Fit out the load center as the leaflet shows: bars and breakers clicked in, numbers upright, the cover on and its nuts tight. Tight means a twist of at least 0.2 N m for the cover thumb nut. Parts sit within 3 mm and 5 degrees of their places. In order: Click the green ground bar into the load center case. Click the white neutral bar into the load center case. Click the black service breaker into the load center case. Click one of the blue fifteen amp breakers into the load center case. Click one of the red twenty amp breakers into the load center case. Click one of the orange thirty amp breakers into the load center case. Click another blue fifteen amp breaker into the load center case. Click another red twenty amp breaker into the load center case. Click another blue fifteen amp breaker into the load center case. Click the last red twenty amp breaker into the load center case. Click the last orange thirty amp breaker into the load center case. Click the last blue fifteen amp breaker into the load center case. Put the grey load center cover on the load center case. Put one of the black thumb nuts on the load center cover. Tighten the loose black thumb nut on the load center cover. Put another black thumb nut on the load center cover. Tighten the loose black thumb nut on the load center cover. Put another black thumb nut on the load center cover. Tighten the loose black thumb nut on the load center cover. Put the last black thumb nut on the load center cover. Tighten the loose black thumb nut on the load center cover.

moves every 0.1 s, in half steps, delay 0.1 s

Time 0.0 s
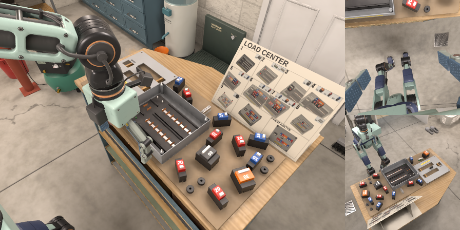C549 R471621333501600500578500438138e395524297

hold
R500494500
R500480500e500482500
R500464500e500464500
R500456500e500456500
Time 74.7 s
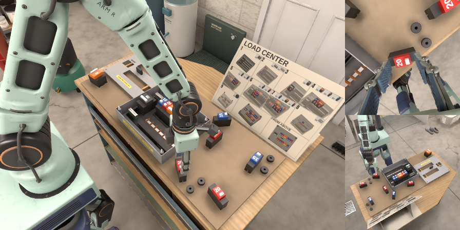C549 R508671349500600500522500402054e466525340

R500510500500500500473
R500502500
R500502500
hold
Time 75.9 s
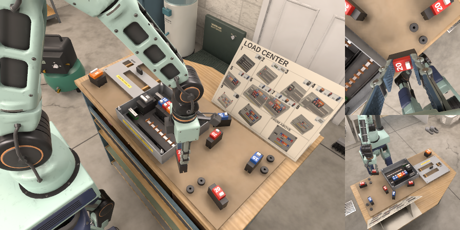C549 R509656350500600500517500401037e454518337

R517478578499558502500
R520494586498560499500
R520498589498562499500
R519500588501562498500
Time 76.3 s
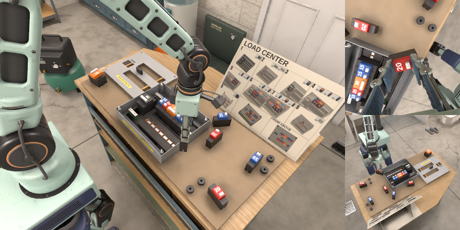C549 R513648368500600499471499404037e453520346

R519502588501560498500
R518508581501556498500
R516518571501550498500
R511528546501532498500
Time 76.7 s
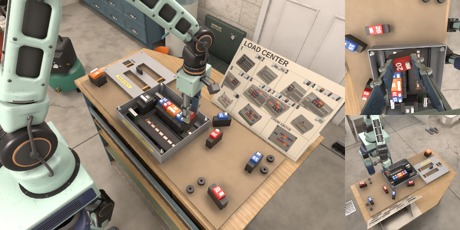C549 R516649385499600499436499423037e456524355

R504532522503514499500
R502520505503504499500
hold
R498500499
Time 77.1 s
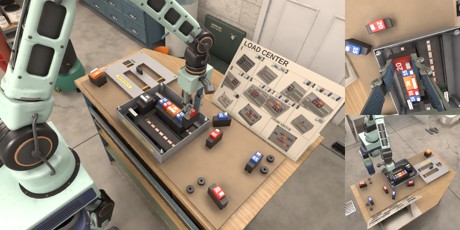C549 R518655391500600500425500434037e459528361

hold
R500502500
R500512500
R498526499
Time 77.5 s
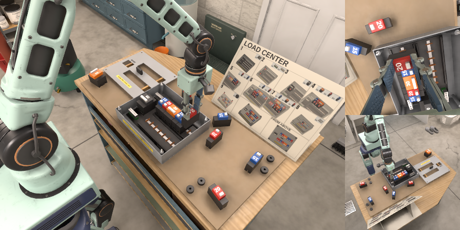C549 R517656391500600500425500434037e459529361

R496540498502502501500
R496548498
R500544500
R499538502501500498500
